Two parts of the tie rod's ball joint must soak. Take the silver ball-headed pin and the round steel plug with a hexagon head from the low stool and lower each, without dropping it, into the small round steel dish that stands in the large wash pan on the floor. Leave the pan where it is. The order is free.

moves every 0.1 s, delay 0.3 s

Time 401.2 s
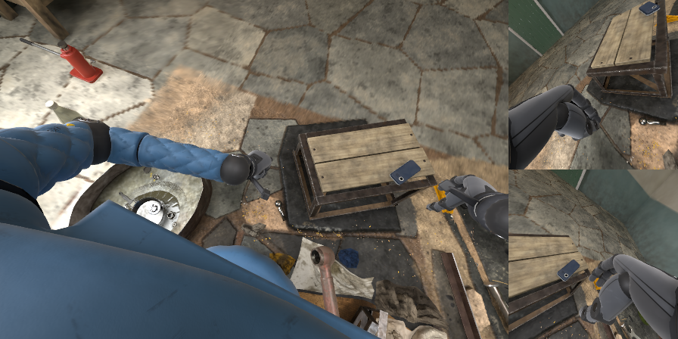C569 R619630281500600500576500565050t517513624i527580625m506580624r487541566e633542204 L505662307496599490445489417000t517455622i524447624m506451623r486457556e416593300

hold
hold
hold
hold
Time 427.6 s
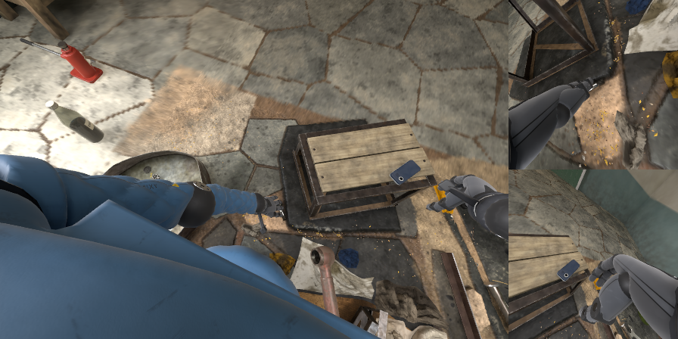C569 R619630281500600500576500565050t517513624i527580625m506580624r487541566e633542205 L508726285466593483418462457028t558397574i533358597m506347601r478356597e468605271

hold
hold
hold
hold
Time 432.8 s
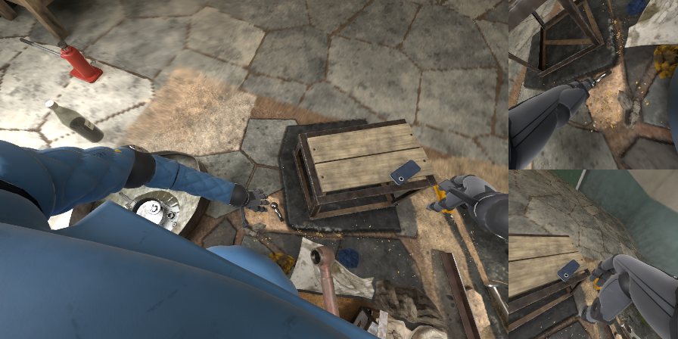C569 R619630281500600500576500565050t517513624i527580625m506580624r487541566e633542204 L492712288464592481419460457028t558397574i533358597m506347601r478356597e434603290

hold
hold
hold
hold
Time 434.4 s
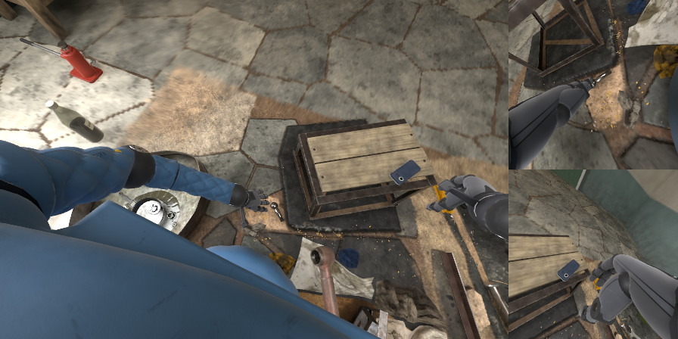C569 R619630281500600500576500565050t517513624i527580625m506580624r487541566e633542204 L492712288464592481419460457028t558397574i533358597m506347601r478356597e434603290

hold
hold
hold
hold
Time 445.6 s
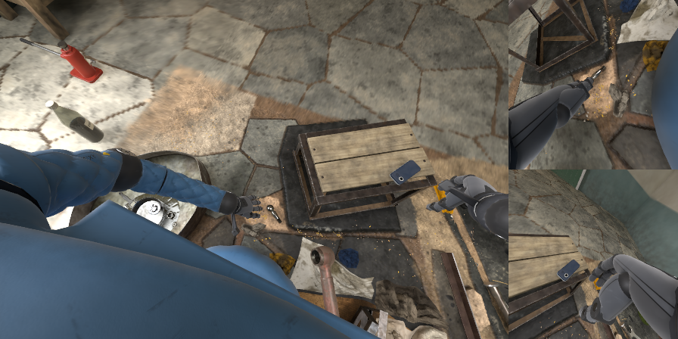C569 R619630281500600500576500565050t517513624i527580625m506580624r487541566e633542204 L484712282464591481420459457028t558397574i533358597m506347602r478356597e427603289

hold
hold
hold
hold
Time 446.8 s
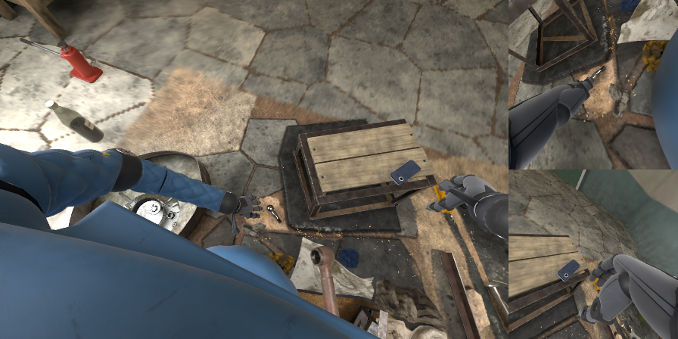C569 R619630281500600500576500565050t517513624i527580625m506580624r487541566e633542204 L484712282464591481420459457028t558397574i533358597m506347602r478356597e427603289

hold
hold
hold
hold
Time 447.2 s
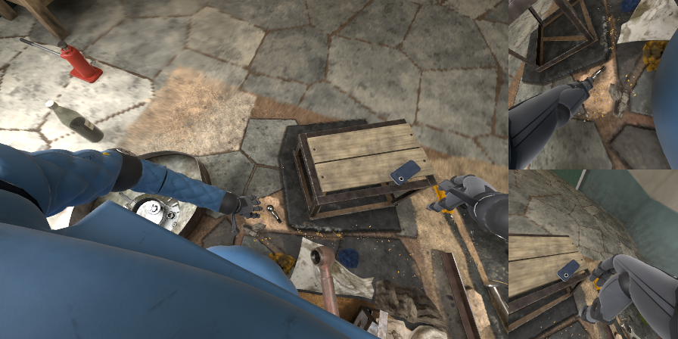C569 R619630281500600500576500565050t517513624i527580625m506580624r487541566e633542204 L484712282464591481420459457028t558397574i533358597m506347602r478356597e427603289

hold
hold
hold
hold
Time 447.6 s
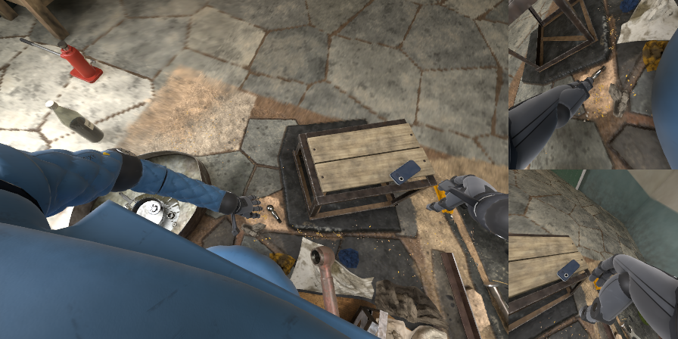C569 R619630281500600500576500565050t517513624i527580625m506580624r487541566e633542204 L484712282464591481420459457028t558397574i533358597m506347602r478356597e427603289

hold
hold
hold
hold
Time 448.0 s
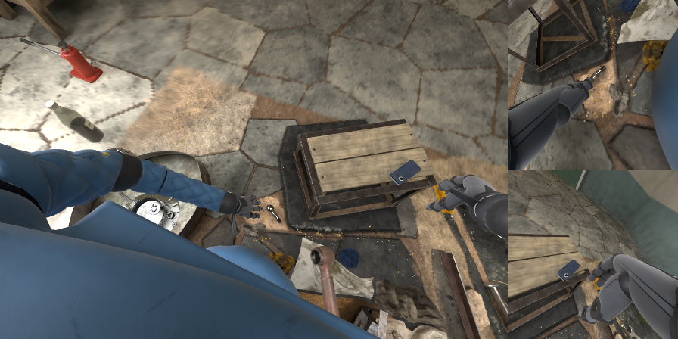C569 R619630281500600500576500565050t517513624i527580625m506580624r487541566e633542204 L484712282464591481420459457028t558397574i533358597m506347602r478356597e427603289

hold
L501499501501503501500
L503499502502506501500
L506499504504510502500
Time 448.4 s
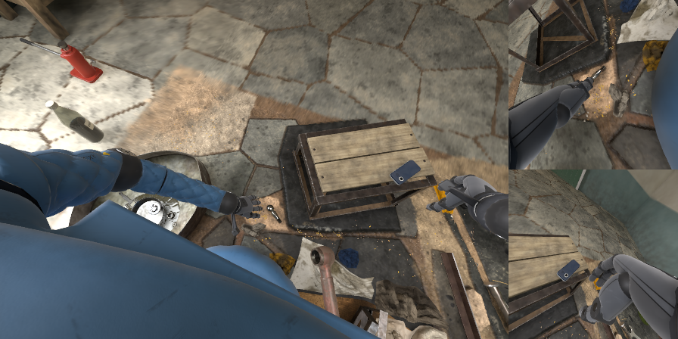C569 R619630281500600500576500565050t517513624i527580625m506580624r487541566e633542204 L484712282464591481420459457028t558397574i533358597m506347602r478356597e427603289

L508499506506513502500e516499507
L508498508506514503500e517498507
L508498508506515503500e517498504
L509498507507516503500e517499503
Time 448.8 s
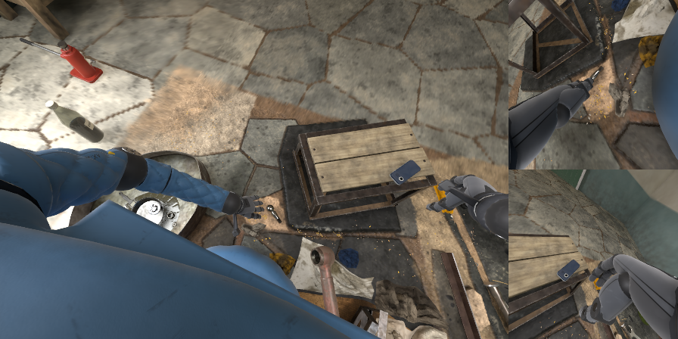C569 R619630281500600500576500565050t517513624i527580625m506580624r487541566e633542204 L486712284459591491415459466028t558397574i533358597m506347602r478356597e431603290

L509499507507516503500
L508500507506515503500
L509499507506515503500
L508499507507515503500
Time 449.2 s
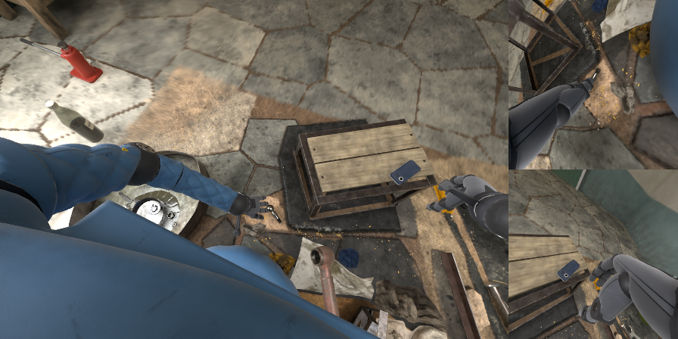C569 R619630281500600500576500565050t517513624i527580625m506580624r487541566e633542204 L490712288455588511412457483028t558397574i533358597m506347602r478356597e438602292

L508500506507515503500
L508499507506516503500
L507498507506516503500
L507499507507515503500
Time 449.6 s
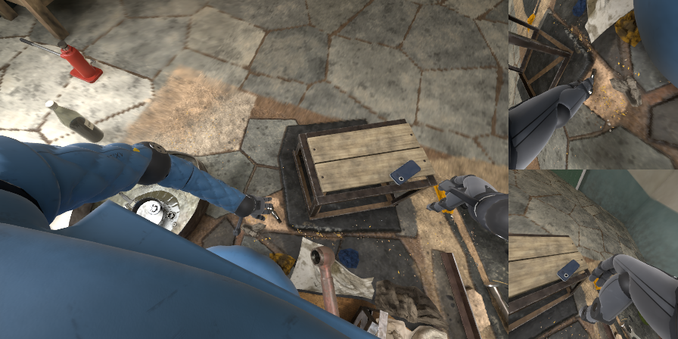C568 R616626279500600500576500564050t517513624i527580625m506580624r487541566e629538202 L490708290455584531412453500028t558397574i533358597m506347602r478356597e441598291

L507499507507515503500
L508499507506515503500e516498499
L507499507506515503500e516497499
L507499507506515503500e513499497
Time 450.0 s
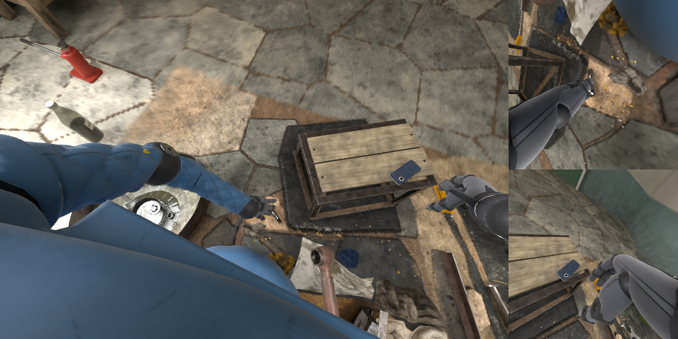C568 R616626279500600500576500564050t517513624i527580625m506580624r487541566e629538202 L494708294461578549416448516028t558397574i533358597m506347602r478356597e446598291

L506501507506514503500e508502494
L504504505505510502500e506505489
L502508502503506501500e506506485
L501513501501503500500
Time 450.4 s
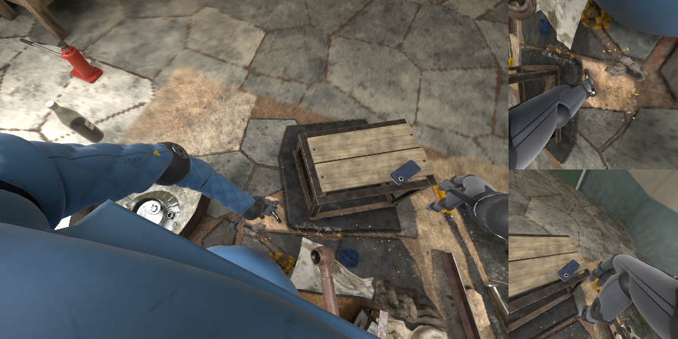C569 R619630281500600500576500565050t517513624i527580625m506580624r487541566e633542204 L501713300470571564424442529028t558397574i533358597m506347602r478356597e454601291

L499517501500501500500
L500515500
L500510500
L500507500
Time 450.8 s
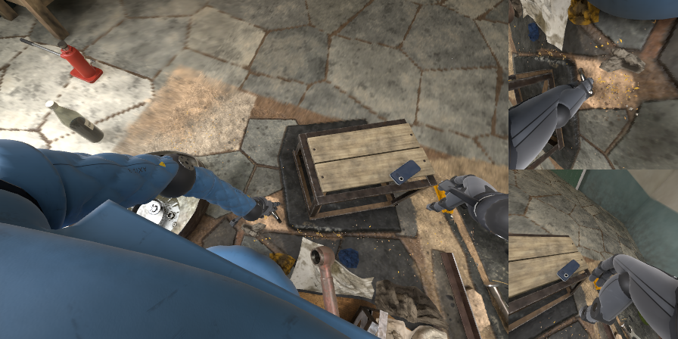C569 R619630281500600500576500565050t517513624i527580625m506580624r487541566e633542204 L502719301472569567426440531028t558397574i533358597m506347602r478356597e459604283

L499506499
hold
hold
Li500499499
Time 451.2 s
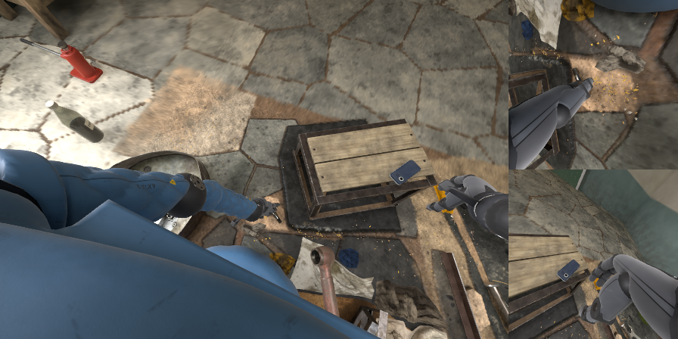C569 R619630281500600500576500565050t517513624i527580625m506580624r487541566e633542204 L502724301472569567426440532028t558397574i533358597m506347602r478356597e465606273

hold
hold
hold
Li500498498
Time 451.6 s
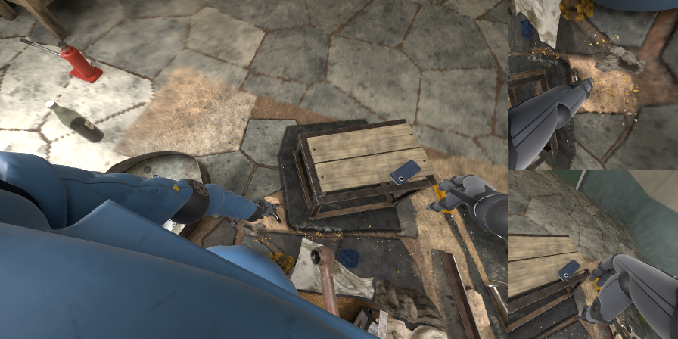C569 R619630281500600500576500565050t517513624i527580625m506580624r487541566e633542204 L502724301473569567426440531028t558397574i533358597m506347602r478356597e465606272

L499497500
hold
L499497499i500498498
Li500498497
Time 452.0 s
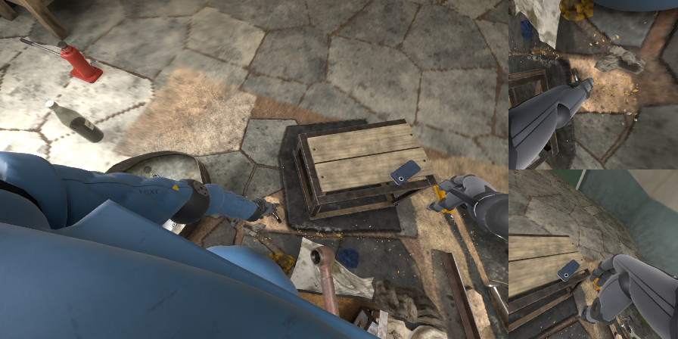C569 R619630281500600500576500565050t517513624i527580625m506580624r487541566e633542204 L502724301473569567426440531028t558397574i533358597m506347601r478356597e465606273

hold
hold
Li500498498
hold
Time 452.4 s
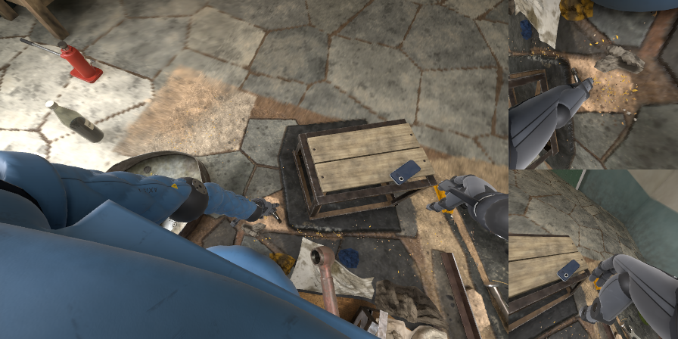C569 R619630281500600500576500565050t517513624i527580625m506580624r487541566e633542204 L502724301473569567426440531028t558397574i533358597m506347601r478356597e464606273

Li500499498
Li500499498
hold
hold
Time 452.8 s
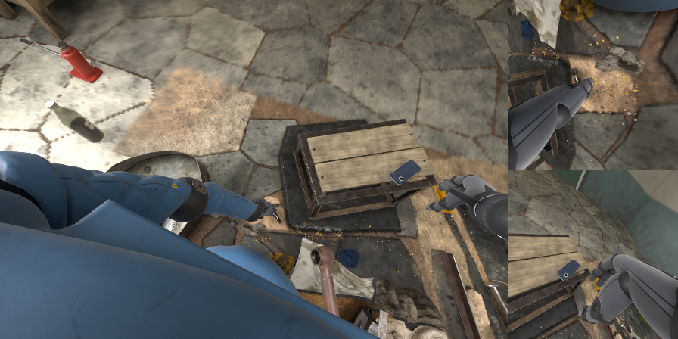C569 R619630281500600500576500565050t517513624i527580625m506580624r487541566e633542204 L502724301473569567426440532028t558397574i533357597m506347601r478356597e464606273

hold
hold
hold
hold
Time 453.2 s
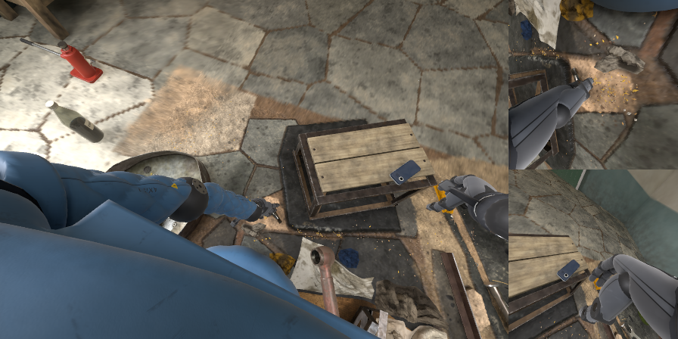C569 R619630281500600500576500565050t517513624i527580625m506580624r487541566e633542204 L502724301473569567426440532028t558397574i533357596m506347601r478356597e464606273

hold
hold
hold
hold
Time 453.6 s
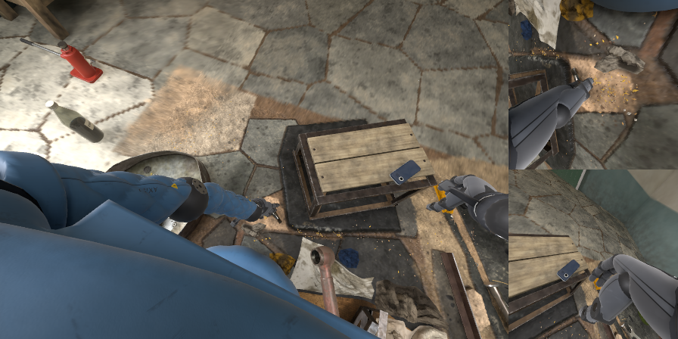C569 R619630281500600500576500565050t517513624i527580625m506580624r487541566e633542204 L502724301473569567426440532028t558397574i533357596m506347601r478356597e464606273

hold
hold
hold
hold
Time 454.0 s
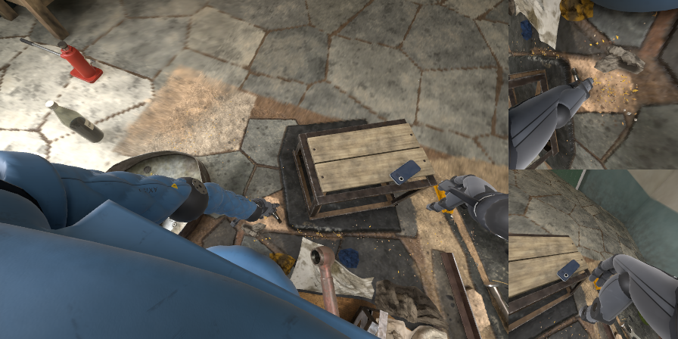C569 R619630281500600500576500565050t517513624i527580625m506580624r487541566e633542204 L502724301473569567426440532028t558397574i533357596m506347601r478356597e464606273

hold
Lm500501501
hold
Li500499500
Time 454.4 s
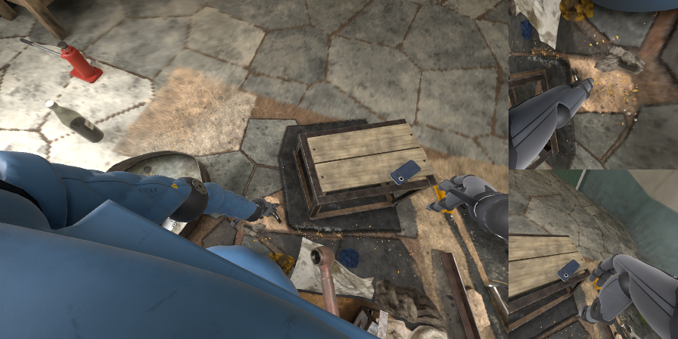C569 R619630281500600500576500565050t517513624i527580625m506580624r487541566e633542204 L502724301473569567426440532028t558397574i533357596m506347601r478356597e464606273

hold
hold
Li500498498
Li500499499
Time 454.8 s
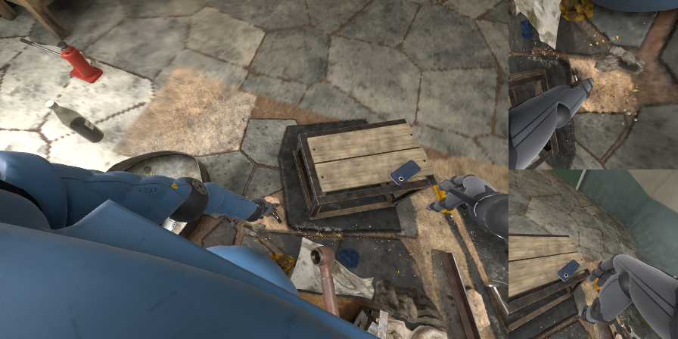C569 R619630281500600500576500565050t517513624i527580625m506580624r487541566e633542204 L502724301473569567426440532028t558397574i533357597m506347601r478356597e464606273

Li500498498
Li500499498
hold
hold
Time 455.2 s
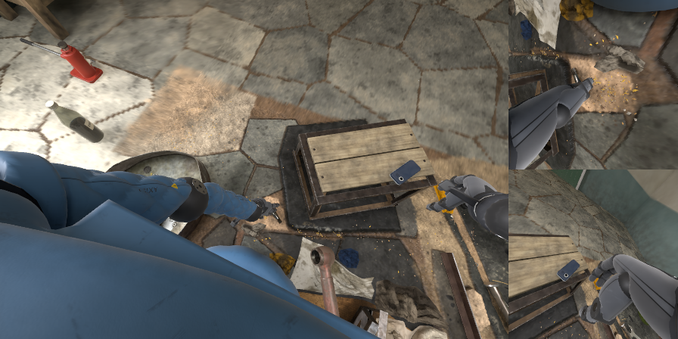C569 R619630281500600500576500565050t517513624i527580625m506580624r487541566e633542204 L502724301473569567426440532028t558397574i533357597m506347601r478356597e464606273

hold
hold
Lm500499500
hold
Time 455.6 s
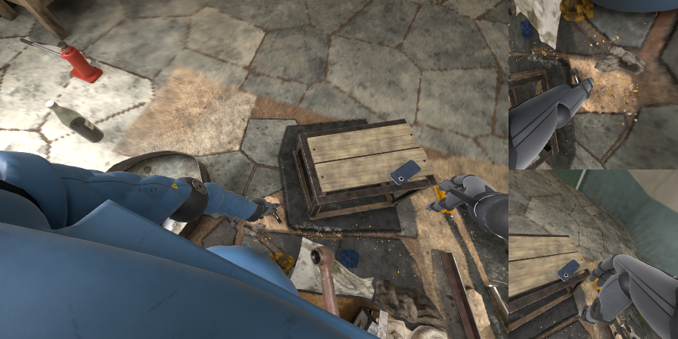C569 R619630281500600500576500565050t517513624i527580625m506580624r487541566e633542204 L502724300473569567426440532027t558397574i533359599m506347602r478356597e464606273

hold
Lm500501501
Lm500500499
Lm500501500
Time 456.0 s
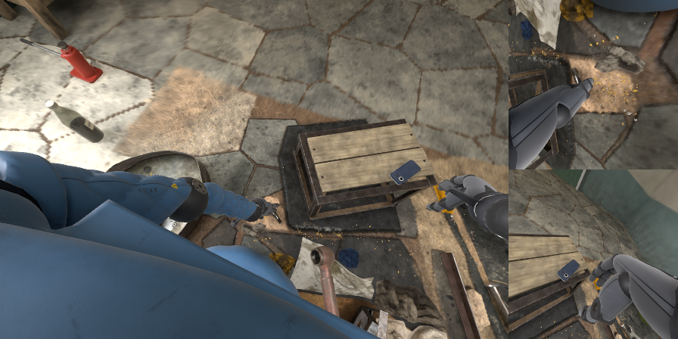C569 R619630281500600500576500565050t517513624i527580625m506580624r487541566e633542204 L502724301473569567426440532028t558397574i533359599m506347601r478356597e464606273

Lm500500499
Lm500500501
L498498500500499501500
L497498499501498501500m500500501e499502495
